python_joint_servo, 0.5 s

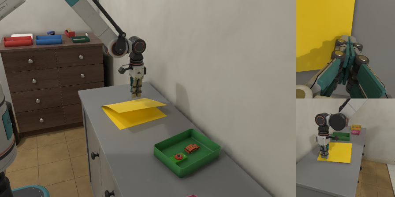R joints -1 56 140 0 90 2, 725 19 44, 0 0 -100, 1 100 0, 0. Torso joints 115. Camera 314 -1028 580, 37 81 -45, 92 -40 4
arm.servo_j([-0.025, 0.976, 2.450, 0.004, 1.563, 0.034])
arm.gripper.move(0.000)
torso.move(0.115)

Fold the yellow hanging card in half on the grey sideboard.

arm.servo_j([-0.031, 0.816, 2.659, 0.005, 1.563, 0.039])
